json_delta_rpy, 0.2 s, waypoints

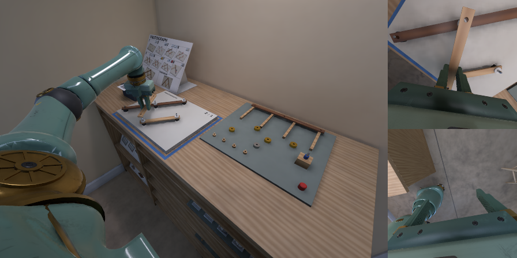R 381 -470 1098, 0 0 -100, 0 -100 0, 110. L 462 642 930, 7 0 -100, 54 -84 4, 19. Base. Camera 160 58 1309, 56 53 -63, 69 -73 0

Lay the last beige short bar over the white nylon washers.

{"right": {"position": {"x": -0.6, "y": 0.2, "z": 0.4}, "rotation": {"roll": 0.0, "pitch": -0.1, "yaw": 0.0}}, "left": {"position": {"x": 2.2, "y": -0.7, "z": -10.5}, "rotation": {"roll": 0.0, "pitch": -1.4, "yaw": 0.0}, "grip": 0.00}, "base": {"forward": -0.2, "left": 0.2, "turn_left": 0.0}}
